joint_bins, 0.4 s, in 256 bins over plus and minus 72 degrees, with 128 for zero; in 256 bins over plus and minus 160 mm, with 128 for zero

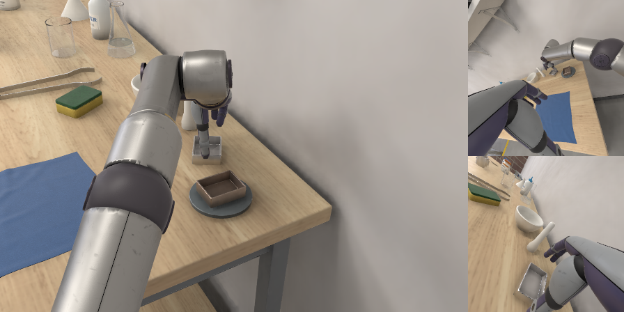R joints 2 57 35 -25 42 4, 783 -359 63, 14 -4 -99, 99 -5 15, 100, tips 16 -7 137, 28 110 138, 5 110 138, -11 31 88. L joints -55 13 94 -30 58 32, 391 -28 286, 0 0 -100, -86 50 0, 106, tips 17 12 136, 28 -115 137, 5 -116 138, -18 -116 134. Camera -70 -374 606, 82 -4 -58, -2 -100 4

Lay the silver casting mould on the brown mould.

128 128 128 128 128 128 242 128 128 128 128 128 128 128 128 128 128 128 128 128 128 128 128 128 128 255 128 128 128 128 128 128 128 128 128 128 128 128
